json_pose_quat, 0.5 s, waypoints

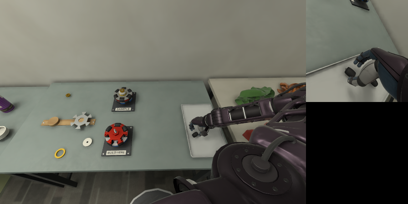R 278 -406 54, -22 -1 -98, 98 3 -22, 37, tips 13 14 105, 20 63 105, 5 64 105, -9 34 55, -18 33 50. Base. Head -31 50. Camera 115 -43 690, 55 -33 -77, -51 -86 0
{"arm": {"position": [0.278, -0.406, 0.054], "rotation": [0.078, -0.693, -0.712, 0.079], "gripper": 0.037, "thumb": [0.013, 0.014, 0.105], "index": [0.020, 0.063, 0.105], "middle": [0.005, 0.064, 0.105], "ring": [-0.009, 0.034, 0.055], "little": [-0.018, 0.033, 0.050]}, "base": [0.000, 0.000, 0.000], "head": [-0.537, 0.874]}

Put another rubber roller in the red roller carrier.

{"arm": {"position": [0.276, -0.411, 0.021], "rotation": [0.081, -0.694, -0.710, 0.081], "index": [0.020, 0.064, 0.105], "little": [-0.018, 0.033, 0.049]}}
